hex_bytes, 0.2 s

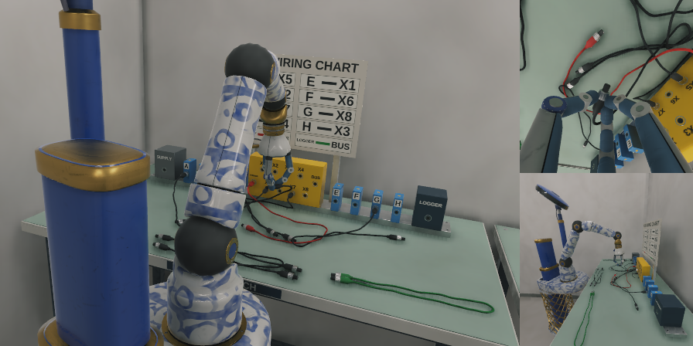R 66 406 1174, 9 99 6, 39 -9 92, 7, tips 0 -20 146, 3 3 146, -8 5 141. Base. Camera 545, 2 31 95, 100 -6 0

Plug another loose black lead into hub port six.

86991B837762849BCCFFF800800800800800800800800800800800800
